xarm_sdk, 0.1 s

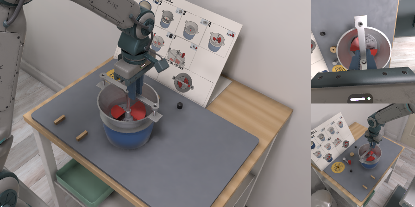R 518 34 200, 1 0 -100, -100 -1 -1, 14. Base. Camera -14 -419 857, 58 41 -71, 62 -78 5
arm.set_servo_cartesian([517.7, 33.5, 200.0, -179.5, -0.2, -89.1])
arm.set_gripper_position(108)
base.move(0.0, 0.0, 0.0)

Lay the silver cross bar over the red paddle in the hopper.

arm.set_servo_cartesian([517.8, 33.6, 193.9, -179.5, -0.1, -89.1])
arm.set_gripper_position(0)
